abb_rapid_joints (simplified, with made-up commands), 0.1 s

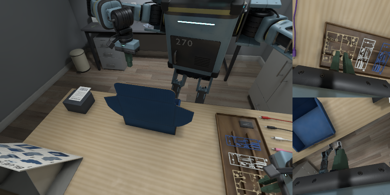R joints 130 56 -101 125 104 -89 68, 378 -239 232, 0 0 -100, 0 -100 0, 0. L joints 105 42 -100 55 103 -76 -64, 614 386 88, 4 -15 -99, -97 -26 0, 11. Torso joints 472. Base. Camera 877 154 602, -61 -38 -70, -48 88 -7
T_ROB_R: MoveAbsJ [130.2,56.1,-101.2,125.2,104.5,-89.1,67.8], v10, fine, tool0;
T_ROB_R: g_MoveTo 0.0;
T_ROB_L: MoveAbsJ [105.3,42.2,-99.8,54.9,103.4,-75.8,-64.2], v10, fine, tool0;
T_ROB_L: g_MoveTo 11.0;
Set_torso [472.2];
Set_base [0.0,0.0,0.0];

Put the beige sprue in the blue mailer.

T_ROB_R: MoveAbsJ [130.2,56.2,-101.2,125.3,104.5,-89.1,67.9], v10, fine, tool0;
T_ROB_R: g_MoveTo 0.4;
T_ROB_L: MoveAbsJ [102.5,40.0,-99.3,53.0,102.7,-73.5,-64.0], v200, fine, tool0;
Set_base [0.1,0.0,0.0];
